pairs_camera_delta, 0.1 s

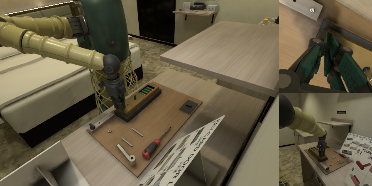R -102 63 814, 9 79 61, 54 -55 64, 8. Base. Camera 620, -9 -79 -61

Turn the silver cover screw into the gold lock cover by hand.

position x=+1 y=-1 z=+1 rotation rx=+0.8 ry=+6.7 rz=+5.1 grip=-8 | base forward=+0 left=+0 turn_left=+0.0
